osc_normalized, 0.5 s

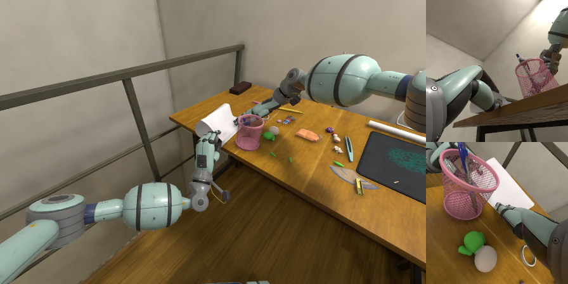R 678 -217 740, -4 -11 -99, 43 90 -11, 30, tips 55 104 74, 27 143 97, 4 155 100, -17 145 97. L 600 -46 765, 89 -45 -7, -19 -22 -96, 4, tips 13 -36 123, 15 -65 126, 6 -44 74, -10 -40 66. Camera 130 -3 1124, 78 -3 -62, -4 -100 0

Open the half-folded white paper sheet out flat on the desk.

[0.000, 0.000, 0.000, 0.000, 0.000, 0.000, 0.69, 0.000, 0.000, 0.000, 0.000, 0.000, 0.000, -0.002, -0.016, 0.013, 0.000, 0.000, 0.000, -0.018, 0.015, 0.048, 0.000, 0.000, 0.000, 0.59, 0.007, 0.017, 0.000, 0.005, 0.020, -0.008, 0.000, 0.000, 0.000, 0.000, 0.000, 0.000]
